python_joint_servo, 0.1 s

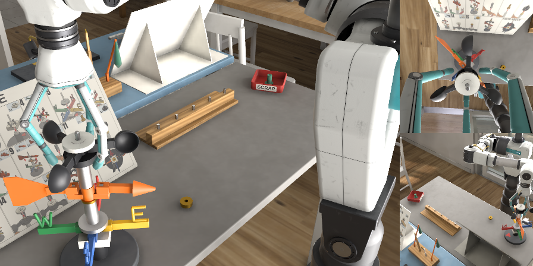R joints 111 -3 -87 99 106 -89 -132, 434 218 1011, 0 0 -100, -59 -81 0, 73, tips 0 -43 199, 37 22 199, -37 22 199. Torso joints 299. Base. Camera -71 625 1462, 45 -70 -55, -84 -54 0
arm.servo_j([1.938, -0.052, -1.522, 1.726, 1.856, -1.559, -2.301])
arm.gripper.move(0.073)
arm.move_thumb(0.000, -0.043, 0.199)
arm.move_index(0.037, 0.022, 0.199)
arm.move_middle(-0.037, 0.022, 0.199)
torso.move(0.299)
base.move(0.000, 0.000, 0.000)

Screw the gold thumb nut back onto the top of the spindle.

arm.servo_j([1.970, -0.057, -1.480, 1.696, 1.893, -1.599, -2.313])
arm.move_index(0.038, 0.022, 0.199)
